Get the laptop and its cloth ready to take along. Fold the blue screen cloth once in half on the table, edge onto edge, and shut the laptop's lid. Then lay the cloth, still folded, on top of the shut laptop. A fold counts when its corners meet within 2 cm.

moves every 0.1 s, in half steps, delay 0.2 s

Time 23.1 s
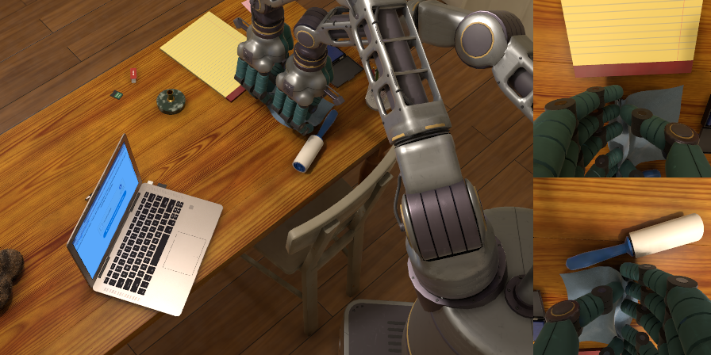C557 R531910563498600502429500430000t500488730i537509732m500516735r463508733e615770505 L506909588501600498571500571000t500511729i537489732m500484734r463489732e551745520

R495478489 L492478491i500501500
Lm500507498
hold
Lt500495498r500501500
R501494499
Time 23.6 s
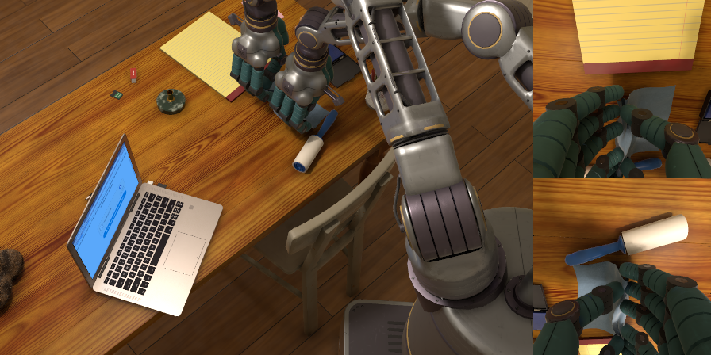C557 R529905561496600504429500430000t500488730i537508732m500516735r463508732e617762505 L504904586504600495571500570000t500511729i537491732m500485734r463490732e548743519

L502494496
hold
hold
hold
hold
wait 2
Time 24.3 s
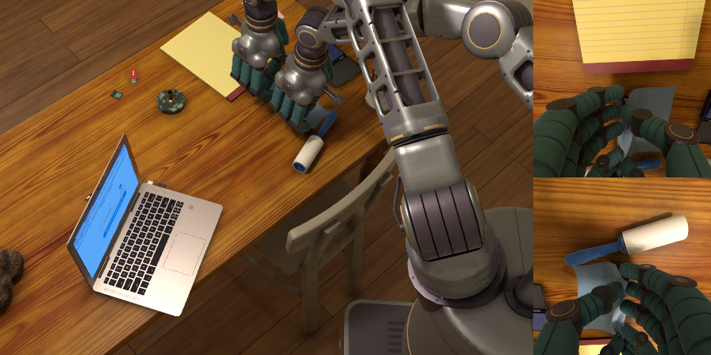C557 R529905561496600504429500430000t500488730i537508732m500516735r463508732e617763505 L504904586504600495571500571000t500511729i537491732m500485734r463491732e548743519

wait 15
R502494496 L500494497
R492482486501500501500 L490480487
R481466477 L479466476
R472456468501500501500 L472454468499500499500
R472454465501500501500 L471454467
R472456468 L470456468
R474456467 L471456470497500497500
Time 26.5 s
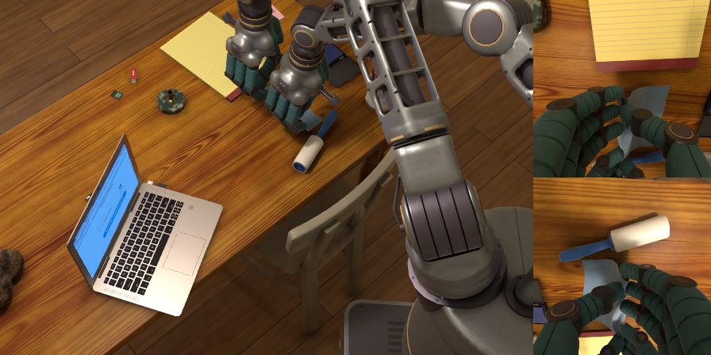C557 R525899556494600505429499430000t500488730i537508732m500516735r463508732e616758503 L500898581504600495571500570000t500511729i537491732m500485734r463491732e547738516

R474458470501500501500 L472456471
R475458471 L475458471
R479464473 L479462476497500500500
R484466477 L482466478
R485468481 L483470480
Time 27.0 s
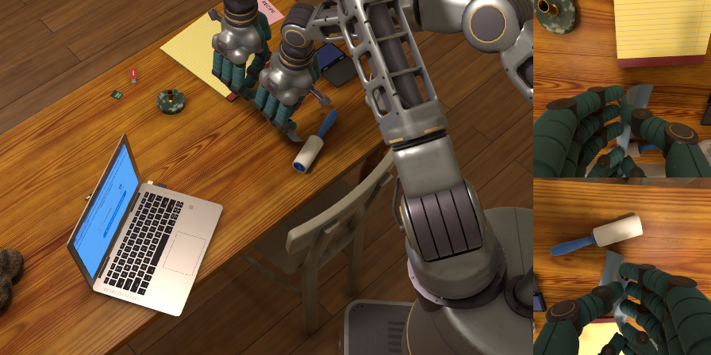C557 R517889549494600506429500430000t500488730i537508732m500516735r463508732e613750498 L493888574506600494571500570000t500511729i537491732m500485734r463491732e542731511

R483470480 L483470480499500499500
R484470477501500501500 L483468480
R484470477 L482468478497500500500
R485468481 L483468480497500500500
R486470483 L488472481
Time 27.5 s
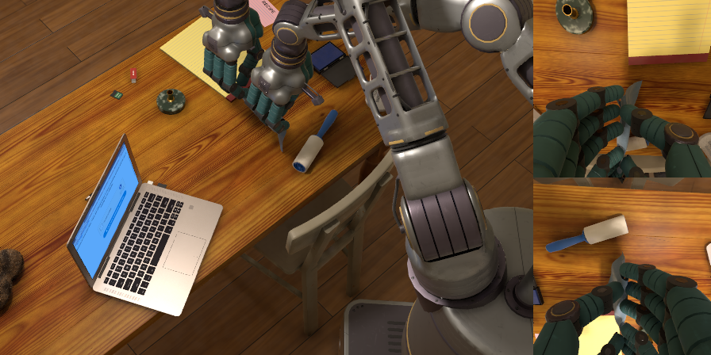C557 R512882544493600507429500430000t500488730i537508732m500516735r463508732e611746495 L488880569506600494571500570000t500511729i537491732m500485734r463491732e540726507

R492480489 L492480489499500499500
hold
hold
hold
R503496497500500503500
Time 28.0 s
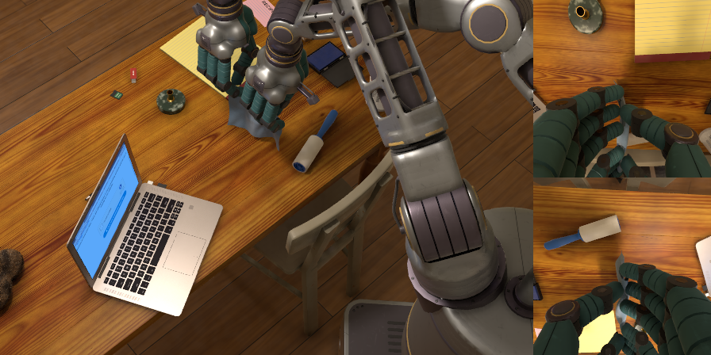C557 R510877541493600507429500430000t500488730i537508732m500516735r463508732e609743492 L485876566507599492571500570000t500511729i537491732m500485734r463491732e539723504

hold
hold
hold
hold
hold
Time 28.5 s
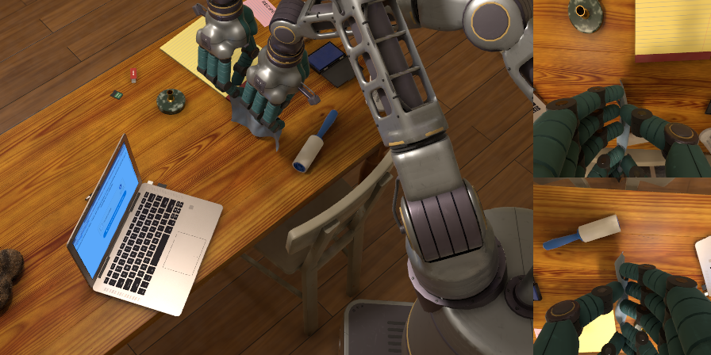C557 R510877541492599507429499430000t500488730i537508732m500516735r463508732e610743493 L485876566507599492571500570000t500511729i537491732m500485734r463491732e539723504

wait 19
R514504509 L514504509
R526512522 L526510522501500501500
R533518529 L533516529t500495498
R533518529499500499500 L533516529
R531518526 L531518526501500501500
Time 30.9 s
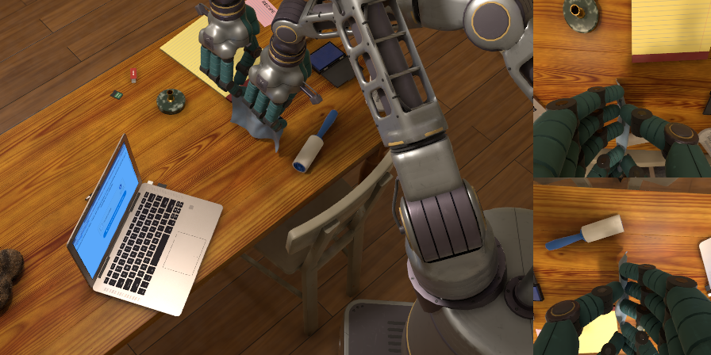C557 R512879544492599507429499430000t500489730i537508732m500516735r463508732e611743494 L487878569507599492571500570000t500511729i537491732m500485734r463491732e540725506

R529520525 L529520525
R529522525500500500500 L529524522
R531526526 L529526525503500503500
R528528526499500499500 L529528527
R529528525 L531528526
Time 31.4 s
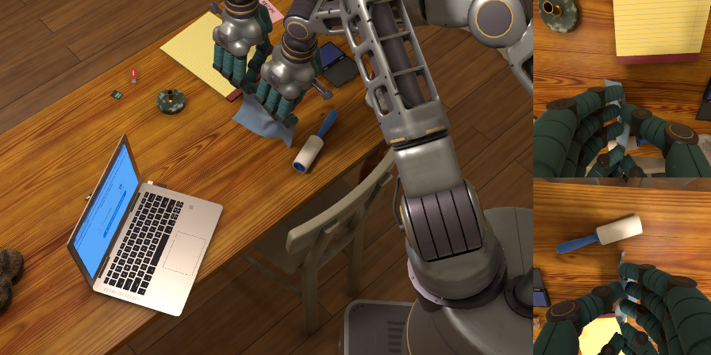C557 R519885551493600506429499430000t500489730i537508732m500516735r463508732e615747499 L495884576506599492571501570000t500510729i537491732m500485734r463491732e544730511

R529528525 L528528523503500500500
R528528523501500499500 L529528522504500502500
R526526522 L526526522
R524524519 L525522520
R515512513 L515512510
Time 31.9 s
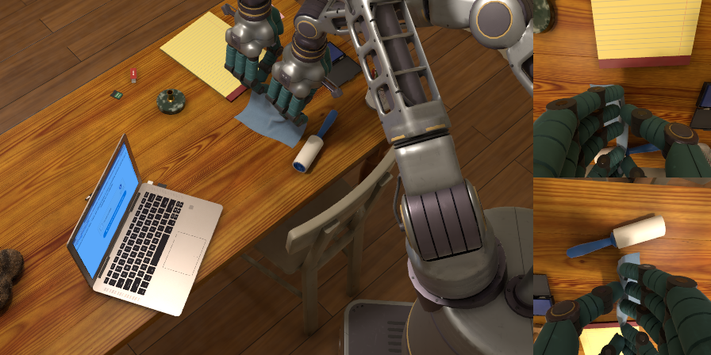C557 R527894558494600505429499430000t500489730i537508732m500516735r463508732e618753503 L502893583505600494571501570000t500510729i537491732m500484734r463491732e548736515

hold
hold
L500492497
hold
hold
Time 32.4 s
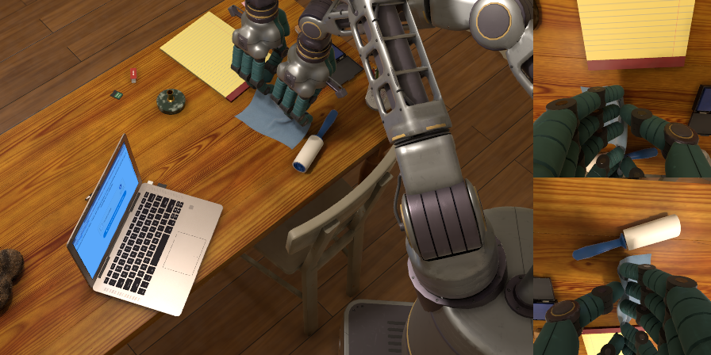C557 R529897561494600505429499430000t500489730i537508732m500516735r463508732e619756504 L505896586505600494571501571000t500510729i537491732m500484734r463491732e549739517

hold
R503496497
hold
hold
hold
hold
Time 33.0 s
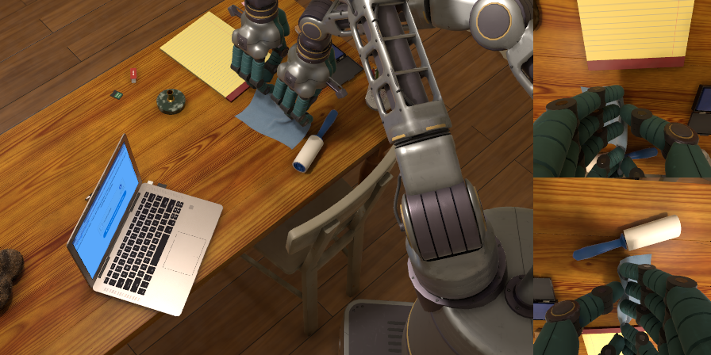C557 R530897561495600505429500430000t500489730i537508732m500516735r463508732e619756504 L505896586505600495571501570000t500510729i537491732m500484734r463491732e549739517

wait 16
R501496499500498500500 L501496499
R500496508499494499500 L497496506501494501500
R501496518499490499500 L491496511501488501500
R501498524500488500500 L488496514501484501500
R500500523500486500500 L487498510500484500500
R497500517500486500500 L487500501501488501500
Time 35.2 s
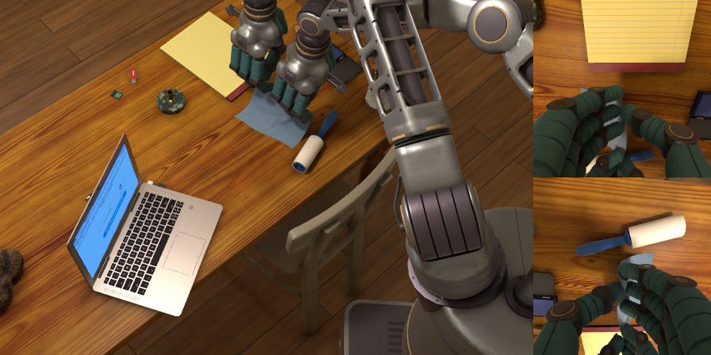C557 R529897564495600504433500426000t500489729i537508732m500516735r463508732e618759505 L503896588504600495567501574000t500510729i537491732m500484734r463491732e549740518

R494502508500488500500 L483504491501492501500
R490506493 L485506481
R486508480 L484508474501498501500
R482510470501498501500 L485506473
R484510471 L485506473501498501500
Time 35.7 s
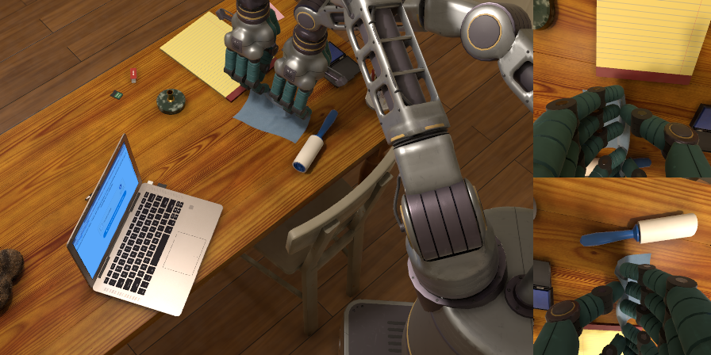C557 R528899566495600502440499420000t500489729i537508732m500516735r463508732e617765506 L499898587504600496560501580000t500510729i537491732m500484734r463491732e548742518

R485508473500498500500 L484506474
R486508474 L485508476
R490504484 L490504484500498500500
R497498491 L499498493
hold
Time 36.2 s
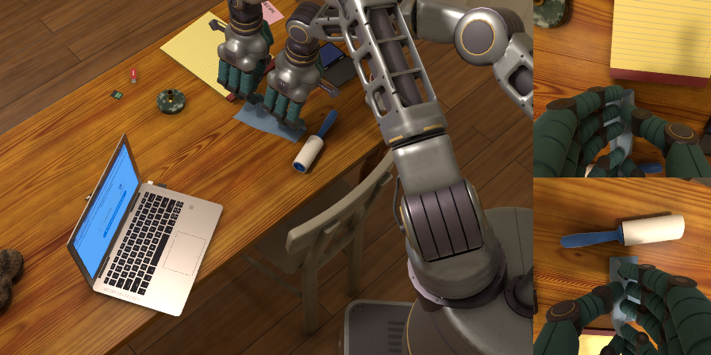C557 R523903560495600502441499419000t500489729i537508732m500516735r463508732e614766503 L495902581504600496560501580000t500510729i537491732m500484734r463491732e545741517

R503494497
hold
hold
hold
hold
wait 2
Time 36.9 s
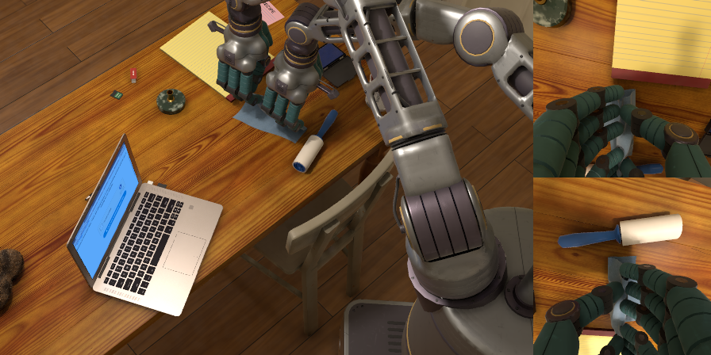C557 R523903560495600502441499419000t500489729i537508732m500516735r463508732e613766503 L494902580504600496559501581000t500510729i537491732m500484734r463491732e544741516

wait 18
R500502483500494500500 L499498484500496500500
R499506470501488499500 L494502470501492501500
R497510462501486499500 L490506460501490501500
R495508463500488500500 L490504460501490501500
R496510467499490499500 L491504462500490500500
R495510472499492499500 L492504463500490500500
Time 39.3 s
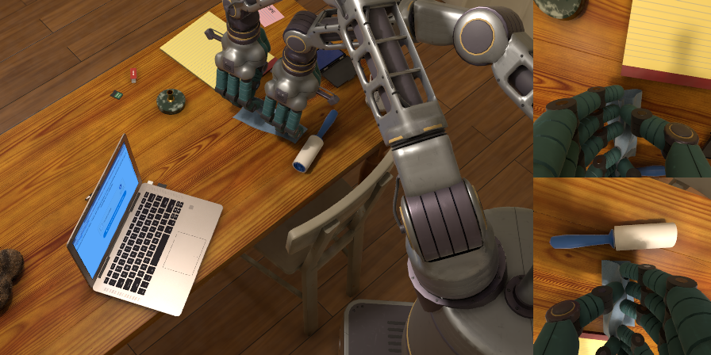C557 R522905554496600503447500415000t500489729i537508732m500516735r463508732e613765503 L493903575504600497554500584000t500510729i537491732m500484734r463491732e544739515

R493512476 L491508467
R495512483499498499500 L491508470500496503500
R500512497499498499500 L491508476500496503500
R507512507499498499500 L495510483
R511514514 L499512496
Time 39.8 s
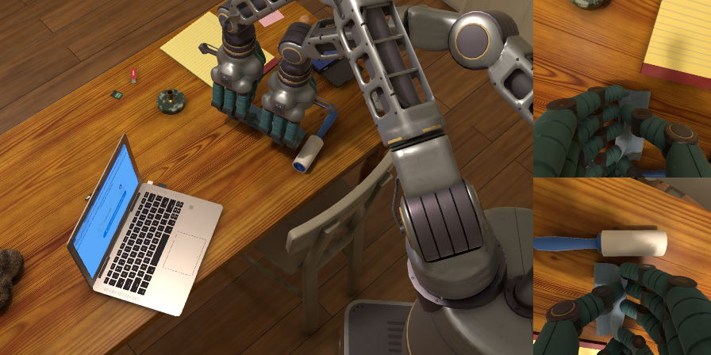C557 R520909549497600501452500412000t500489729i537508732m500516735r463508732e611766501 L490906567503600498549500587000t500510729i537491732m500484734r463491732e541737513

R510512513 L507512507500500503500
R510510513500500500500 L510512513
R510510510 L512512513
R508510511 L511510512
R508508511 L510508513501500501500
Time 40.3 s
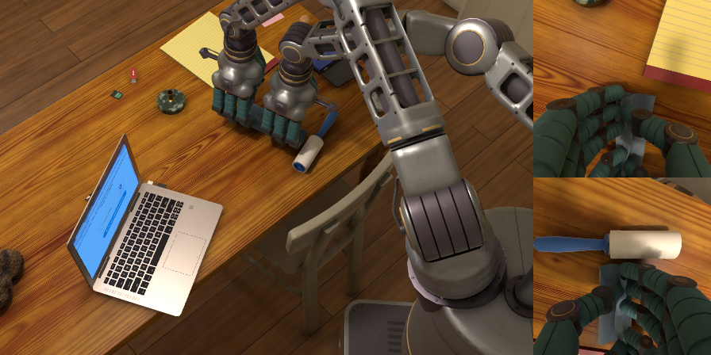C557 R522913552498600500452499412000t500489729i537508732m500516735r463508732e610772502 L490910568502600498548501588000t500510729i537491732m500484734r463491732e542739514

L510508510
R506500500 L508508509
L506504506503500500500
hold
hold
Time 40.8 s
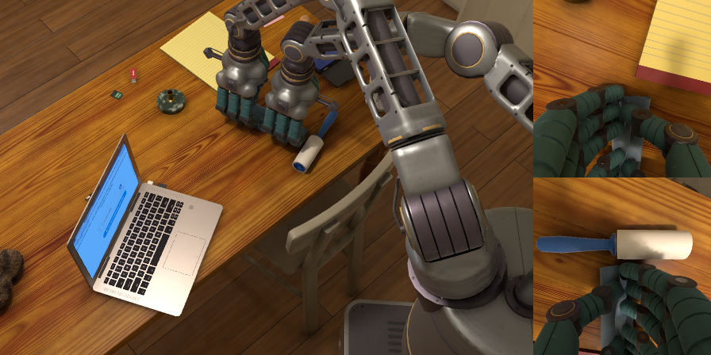C557 R523914554498600500452499412000t500489729i537508732m500516735r463507732e611775503 L492913571501600498548501588000t500510729i537491732m500485734r463491732e543743517

hold
hold
hold
hold
hold
hold
L501498499
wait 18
R503502497501500499500t500512495i500497499m500488496r500497500 L501500499t500489496i500503499m500510497r500503499
R503504497t500513494i500496498m500488495r500496499 L501502499t500488495i500504499r500504499
R504504499t500508497i500499500m500490497r500499500 L503502500t500493497i500501500m500508497r500501500
R504504502t500499500i500506502m500496498r500507502 L504502502t500503501i500494502m500503499r500494502
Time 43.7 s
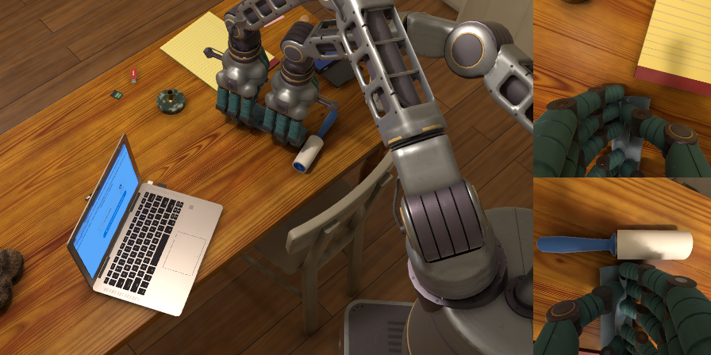C557 R523914554498600500452500412000t500489729i537507732m500516735r463506732e610775502 L492913571501600499548500588000t500510729i537492732m500484734r463492732e543743517

R506504503t500491502i500511503m500500499r500512503 L504502504t500510503i500490503m500499500r500490503
R507504502t500491503i500509503r500510503 L504502504t500510503m500499500
R507502502t500488503i500509502m500504501r500509502 L504502502t500513503i500492502m500495501r500492502
R507502502t500491502i500505501m500504501r500505501 L504502502i500496501m500496501r500495501
R507502502t500488502i500508501m500508501r500508501 L506502503t500514503i500495500m500492501r500492501
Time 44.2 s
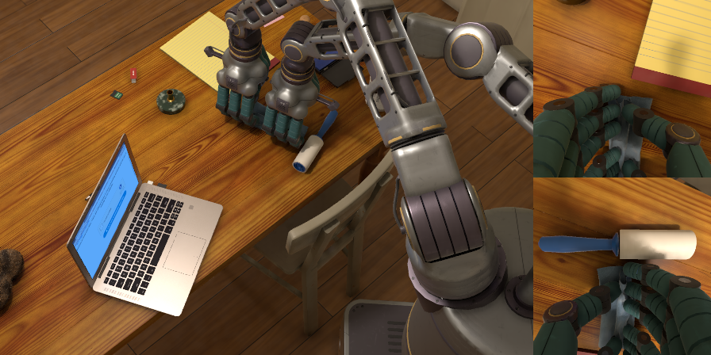C557 R523915555498600500452500412003t500484731i537515734m500516734r463515734e610775503 L493914572501600499548500588003t500515730i537485734m500484734r463485734e543743517

R507502502t500492501i500505500m500506500r500505500 L506502503i500497500m500494501r500494500
Rt500489501i500509500m500509500r500508500 L506502503t500514502i500495500m500491501r500491500
R506504500t500491501m500506500r500506500 Lt500512502i500497500
R506502500t500489501i500508500m500507500r500508500 L506504500t500514502i500495500m500493500r500492500
R506502500m500502500r500504500 L506504500i500497500m500495500r500497500
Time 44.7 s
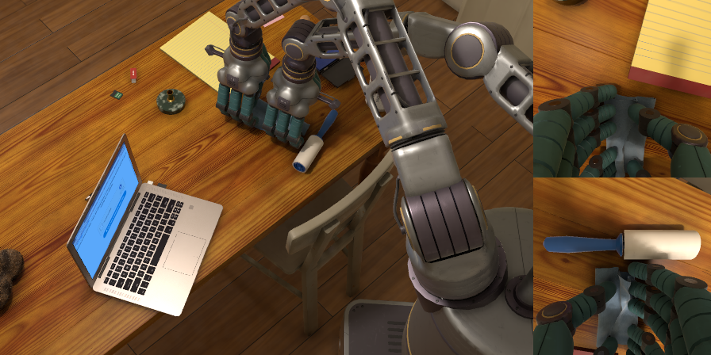C557 R524915557498600501452500412023t500474731i537524734m500525734r463524734e611775503 L493913574501600499548500588022t500526731i537478735m500475735r463476734e544744517

Rt500496501m500501500r500501500
Rt500505499i500497500m500497500r500496500 Lt500501500i500502499m500501499
R503502497t500513497i500493499m500494499r500493499 Lt500493499i500505499m500506499r500503500
Rt500519494i500489497m500491497r500490497 Lt500487496i500507498m500508498r500506498
Rm500492498 L503502497t500483495i500508498m500509498r500508498
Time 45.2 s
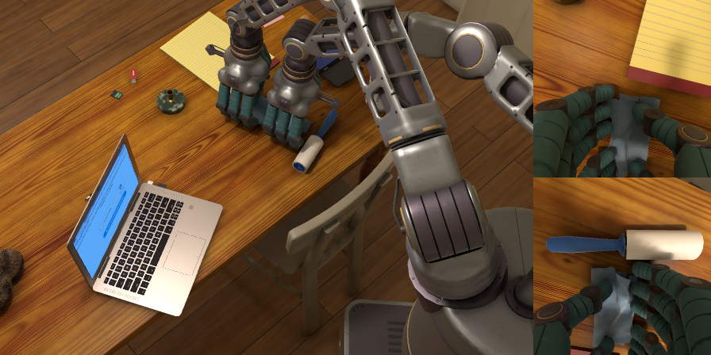C557 R525915557499600501452500412029t500470731i537528734m500528734r463526734e611776503 L494913574501600500548499588032t500532731i537476734m500471734r463471734e544744517

R503500497500500500500t500508498i500495499m500496499r500496499 Lt500489496i500505498
Rt500499501i500499501m500500501r500500501 Lt500496500i500502500m500502500r500502500
Rt500495503i500501502 Lt500502502
Rt500494503i500502502m500502502r500502502 Lt500505503i500499501m500499501r500499501
Rt500495503 Li500499501r500499501
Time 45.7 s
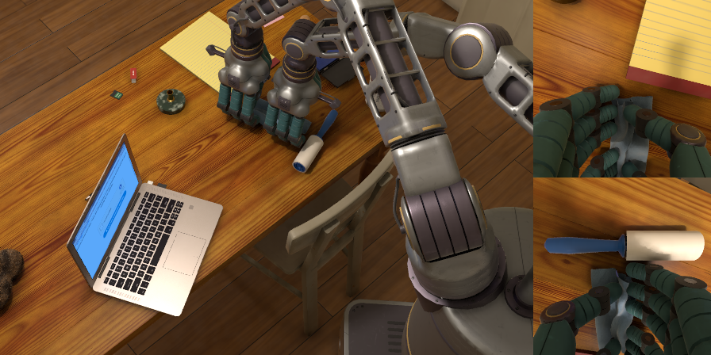C557 R525915557499600500452500412006t500485727i537519732m500520732r463518732e611776503 L494914574501600499548500588008t500517727i537483732m500480732r463479733e544744518

Rt500496502 Lt500505502i500498501m500499501r500499501
Ri500502501 Lt500505502m500499501r500499501
R500500497t500497502 Lt500505502m500499501
Rm500502501 Li500499501m500498501
R502498496t500497502r500501501 L501498499t500504502i500499501r500499500
R503488497t500495501i500503501m500503501r500503501 L501488499t500505502i500497501m500497501r500498500
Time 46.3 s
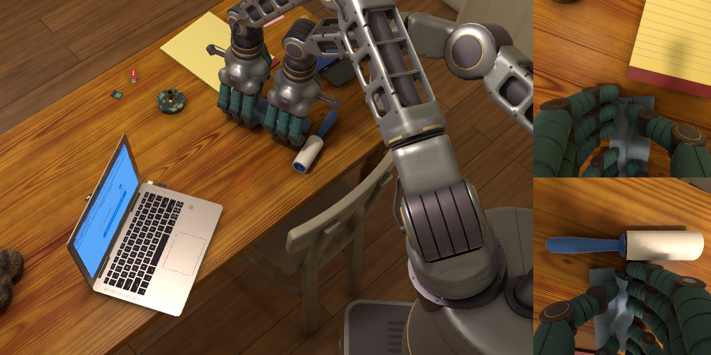C557 R525915557499600500452500412012t500480730i537520734m500521733r463520734e611776503 L494914574501600499548500588013t500521729i537482734m500479734r463477734e544744518

R503474497m500502501 L501472499t500505502i500496501
R503458500500500503500t500490500i500508500m500507500r500508500 L503458500t500510501i500489500m500492500r500493500
R504448499t500486500i500513500m500512500r500513500 L504446502499500499500t500513501i500486500m500488500r500490500
R507434504501500504500i500511500 L506436506497500497500
R508426506501500504500 L505426509496500496500
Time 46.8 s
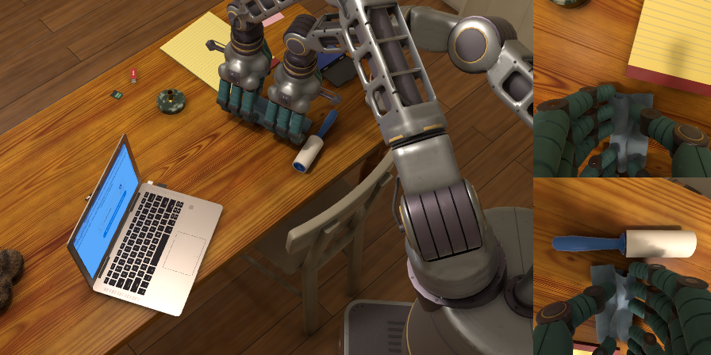C557 R525910558498600501452500412025t500472731i537526734m500526734r463525735e612772503 L494908574501600499548500588027t500529732i537474734m500474734r463472734e545741517

R511426509501500504500 L505428509496500496500
R508440506500500503500 L507440507496500496500
R506464503 L504464504
hold
hold
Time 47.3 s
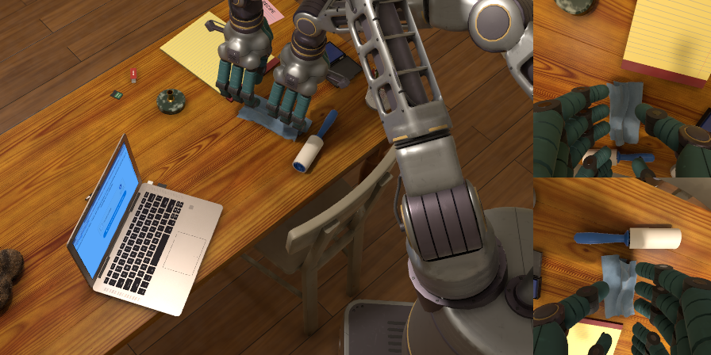C557 R526894560494600503452500412044t500462731i537535734m500535735r463534735e618758505 L495892577504600497548501588044t500538732i537466735m500465734r463466734e547733513

hold
hold
hold
R504496496
hold
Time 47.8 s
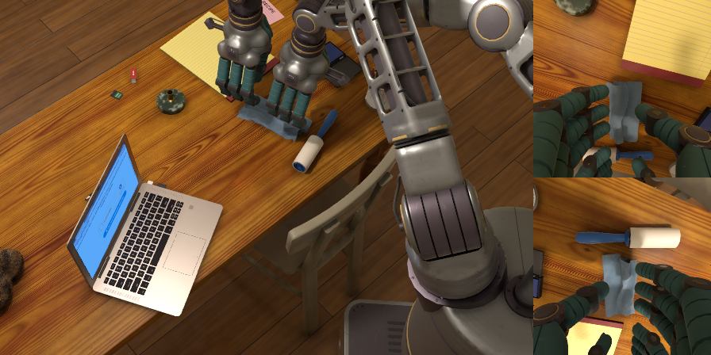C557 R526893560495600502452499412044t500462731i537535734m500535735r463534735e618758505 L495892577505600496548501588044t500538732i537466735m500465734r463466734e547733513

hold
hold
R502512496r500499500 L500512494501498501500t500499500
R497532494500498497500t500503500i500498500m500498500r500498500 L497532491504498502500
R496550493500496494500t500499500i500499500m500499500r500499500 L496550490506498503500i500501500m500501500r500501500
R493552493500496494500t500504499i500498499m500498499r500498499 L493552490504496504500
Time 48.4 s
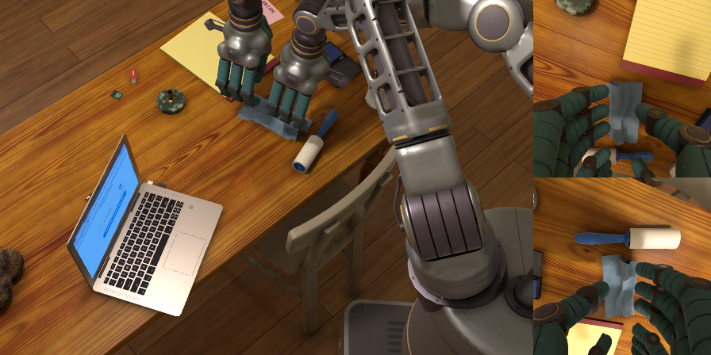C557 R526895559495600502452499412044t500462731i537535734m500535735r463534735e618758505 L495894576504600497547501588044t500537732i537466735m500465734r463466734e547733514

R495546491502498496500t500501500i500498500m500498500r500499500 L497544491504496504500
R497538491502498496500t500502500i500499500m500499500r500499500 L500536492504498504500t500497500i500503500m500502500r500502500
R502530496t500507498i500496499m500496499r500496499 L500528494t500497499i500501500m500501500r500501500
R503524503t500503500i500497500m500497500r500497500 L503524500503500503500t500493498i500503499m500503499r500503499
R504522504t500503500i500498500m500498500r500498500 L504520504t500499500i500501500m500500501r500499500
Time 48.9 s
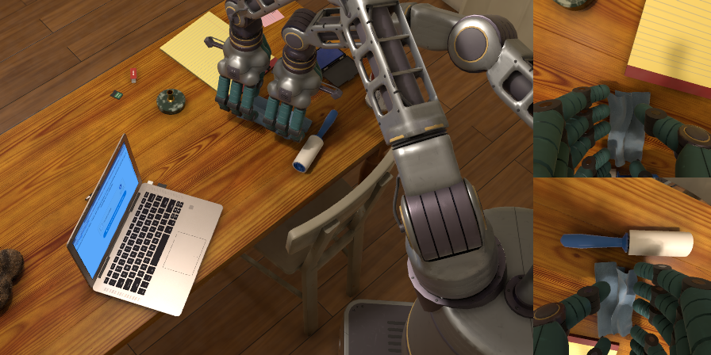C557 R525908558500600501455501411039t500465731i537532734m500532734r463532734e611771503 L494907575502600500545499589041t500536732i537467735m500467734r463467734e545739516

R503518503500500500500t500509498i500495499m500495499r500495499 L506518503t500496499i500502500m500502500r500502500
R504516502t500498501i500501500m500501500r500501500 L504516502t500501501i500500501r500500501
R503514500t500504500i500498500m500497500r500497500 L504514502501500501500t500498500i500501500
R503506500t500496502i500501501m500501501r500502501 L503506500t500502500r500501500
Rt500500501m500499501r500499501 Lt500502500
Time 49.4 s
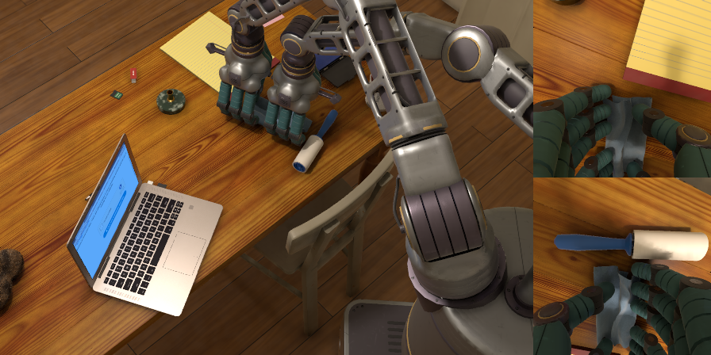C557 R525914559501600500455501411029t500471730i537528733m500528734r463528734e610777502 L494913576501600501545499589035t500532731i537469735m500469734r463468734e545743518

R503500500t500501500
R504500502t500507498i500496499m500496499r500496499 Lt500499501i500502500m500502501r500502501
R506500503t500514495i500492498m500493498r500493498 L503500500t500498500i500501500m500501500r500501500
R506500503t500518494i500490497m500491497r500491497 L503500503t500493498i500504499m500503499r500503499
R504498504t500514495i500492498m500492498r500492498 L504502504t500486495i500508498m500507498r500507498
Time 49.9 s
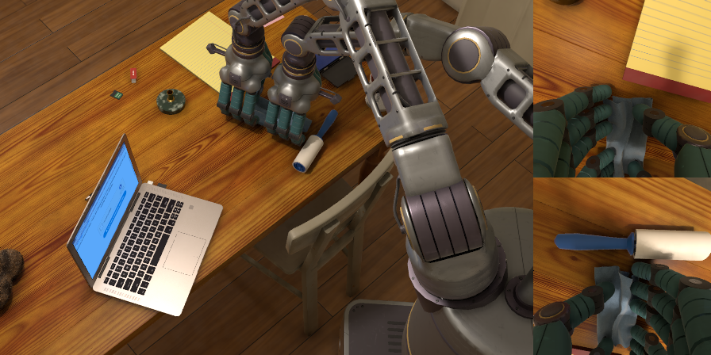C557 R526915560500600501455501411024t500474730i537527734m500526734r463526734e610778502 L494913576501600501545499589034t500532732i537470734m500470734r463470734e545744518

R504496504t500509497i500494499m500494499r500494499 Lt500484495i500509498m500508498r500508498
Ri500496500m500495500r500496500 L504498502
Rt500501501m500497500 Lt500495499i500504499m500504500
Rt500498503i500500501m500499500r500500501 Lt500501502i500501501m500501501r500501501
Rt500496503i500501501r500501501 Lt500504503r500500501
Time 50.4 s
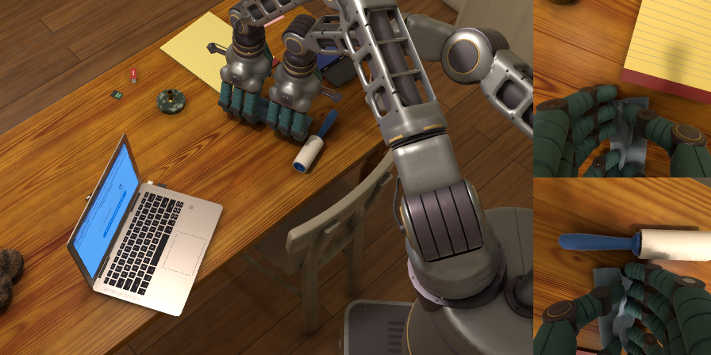C557 R526915561500600501455501411000t500490725i537516732m500517732r463516732e610780503 L495914577501600501545499589010t500516727i537479732m500478732r463478732e545745518

Rt500495504i500502502m500501501r500502502 Lt500505503i500499501m500499501
Rt500495503 Lt500504502m500499501r500499501
Rt500495502i500501501 Lt500504502i500499501
Rt500496502m500500501 Lm500498502
Lt500503501m500498501r500499501
Ri500501501m500500501r500502501 Lt500503501
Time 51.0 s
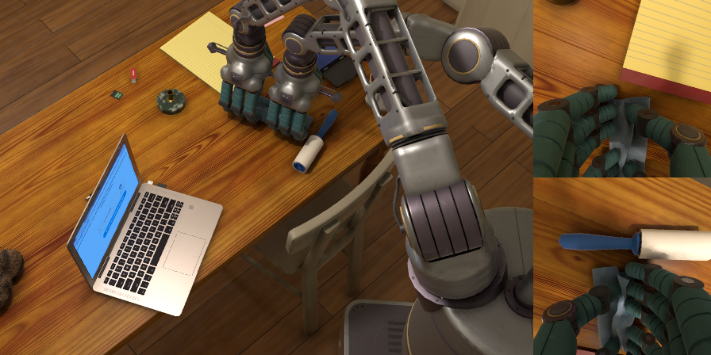C557 R526915561500600501455501411006t500483730i537518734m500518733r463516733e610779503 L495914577500600501545499589014t500521730i537479734m500479733r463478733e546745518

Rt500498501 Lr500499501
R503496497 L500496497
R503492497 L500492497t500502501
R504488499t500498501 L501488499t500502501i500499500
R504490502t500498501m500501500 Lt500502501
R506492503 L504492502t500501500
R504496502i500499500 L503496503t500497499i500502500m500501500r500501500
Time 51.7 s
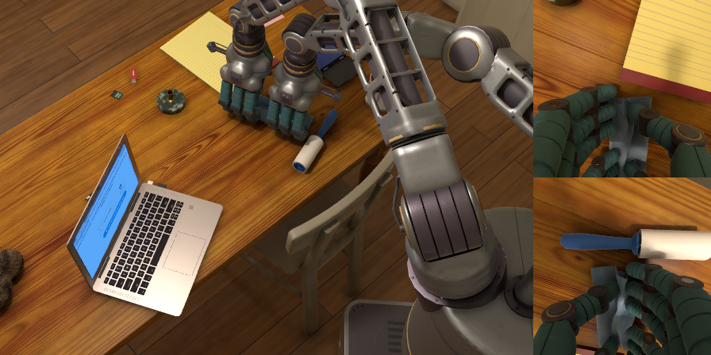C557 R526914561500600501455501411009t500481731i537519735m500518734r463518734e610778503 L495913577501600501545499589018t500524731i537478734m500477734r463477734e546744518

R504496504t500501500 L504496504t500499500i500501500m500500501
R504496504t500503499i500498500m500498500r500499500 Lt500497500i500504500m500504500r500504500
R506496503t500504500i500496500m500496500r500497500 L504494502t500497500i500504500m500504500
R504496502t500504500i500495500m500495500r500496500 L504494502t500497500i500504500m500505500r500504500
R506494503t500504500i500495500m500495500r500496500 L504496504t500497500i500504500m500504500r500504500
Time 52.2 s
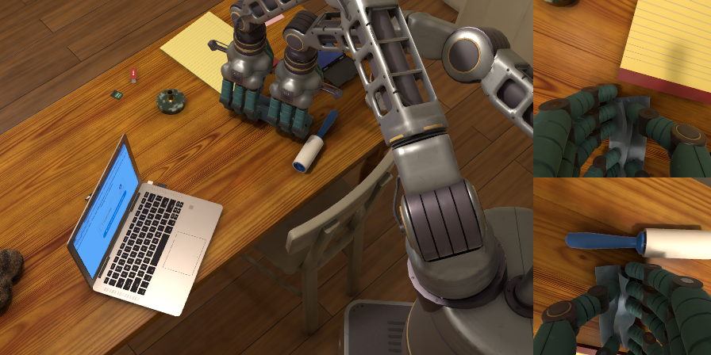C557 R527914563500600501455501411008t500481731i537517735m500518734r463518734e610779503 L495913578500600501545499589015t500523731i537480734m500479734r463479734e546744518

R506494503t500504500i500495500m500495500r500496500 L503496503t500497500i500504500m500504500r500504500
R506498503t500504500i500495500m500494500r500496500 L501498501t500497501i500504500m500505500r500504500
R503502500t500504500i500495500m500494500r500496500 L501502499t500497500i500504500r500504500
R501504499t500505500i500495500m500493499r500496500 L503504497t500496500i500504500m500505500r500504500
R500504497t500501500i500496500m500497499r500496501 L501504499t500496500i500505500m500505500r500504500
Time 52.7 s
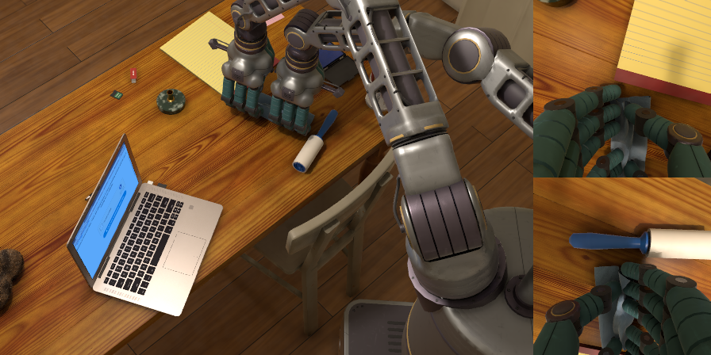C557 R528914564500600501455501411000t500485732i537510735m500513736r463512734e611780503 L496913579500600501545499589004t500518732i537486734m500486734r463485734e547745519

R503506497t500497499i500508500m500502498r500505500 L501504499t500501500i500497500m500497500r500498500
Rt500496498i500509500m500503497 Lt500502500m500495500r500496500
Rt500495499 Lm500495500
Rt500495500 Lt500503501m500495501
R503502497t500493501i500505500m500503501r500506501 L501502499t500506501i500496500m500493501r500495501
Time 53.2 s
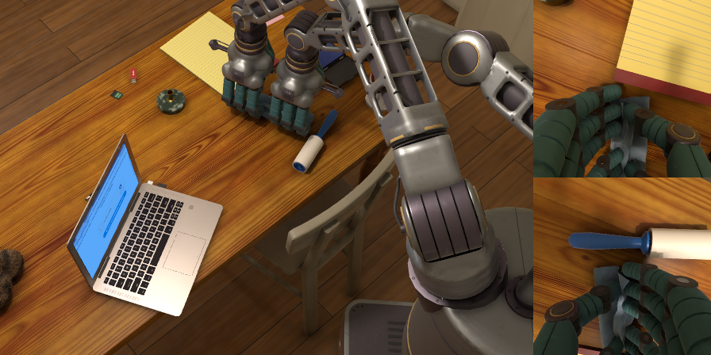C557 R528915565500600501455501411001t500485731i537513734m500515734r463513734e610781503 L496914580501600501545499589001t500516731i537486734m500486734r463486734e546746519

R504500499t500493501i500506500r500506501 L503502500t500507501i500497500m500493501r500495501
R506500500t500491501i500509501m500504501r500509501 L504502502t500509501i500495500m500491501r500492501
R506500503t500492502i500505501m500504501r500509502 L506502503t500509501m500492501r500492501
R506500503t500490501i500505500m500507500r500510501 L506502503t500510501i500495500m500490501r500490501
R506502503t500492501m500506500r500509501 L506502503t500509501r500492501
